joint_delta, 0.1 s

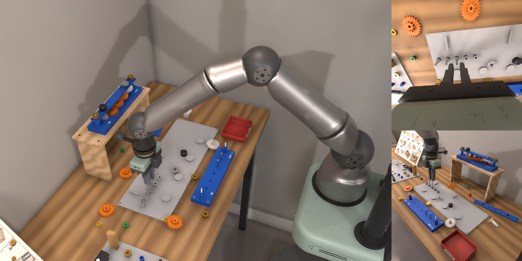R joints -15 42 9 85 -8 54 26, 593 211 72, 0 0 -100, 0 -100 0, 15. Torso joints 494. Camera 122 903 1025, 30 -67 -67, -92 -39 -2

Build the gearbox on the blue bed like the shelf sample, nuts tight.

R500503499501500496500500
